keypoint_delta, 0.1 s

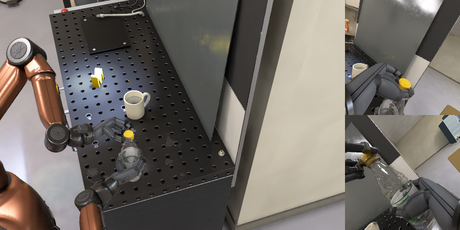R -141 1084 787, 8 -5 100, 100 -1 -8, 39, tips 13 13 104, 18 66 104, 4 64 104, -10 65 102. L -135 970 772, 91 30 -28, -30 -1 -96, 16, tips 13 -19 104, 13 -58 105, 5 -37 62, -8 -34 56. Camera 1260, 0 75 66, 100 0 0

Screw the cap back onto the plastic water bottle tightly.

R500499500514501499484501501t503538487i499476495m500488496r501493498 L502500499501501504499501495t499501500i499504500m500500501r500500500
